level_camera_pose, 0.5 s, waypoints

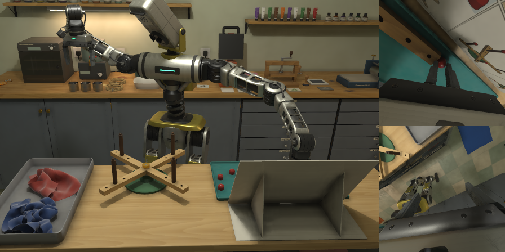R -473 354 1479, 0 100 0, -97 0 26, 110. L 383 724 1087, -8 98 18, -84 3 -54, 19. Base. Camera 761, 0 40 92, 100 -1 0
R382589620500600500403500526110 L596681522492598518416503446019 B500500500

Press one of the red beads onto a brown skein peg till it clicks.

R382588619500600500403500526110 L595683521490598517416500446000
